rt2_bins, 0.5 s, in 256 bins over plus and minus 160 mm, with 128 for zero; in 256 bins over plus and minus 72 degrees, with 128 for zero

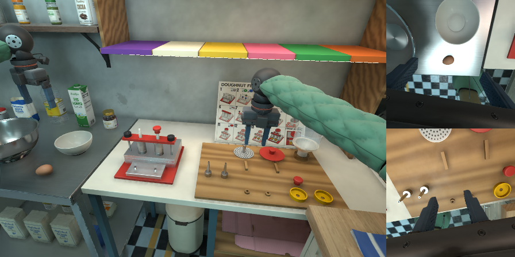R 834 -304 169, 0 1 -100, 19 -98 -1, 46. L 674 458 270, 0 0 -100, 0 -100 0, 110. Base. Camera 202 -290 551, 83 28 -49, 32 -95 1

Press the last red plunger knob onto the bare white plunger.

0 136 42 94 128 128 128 148 128 128 128 128 128 128 0 128 128 128
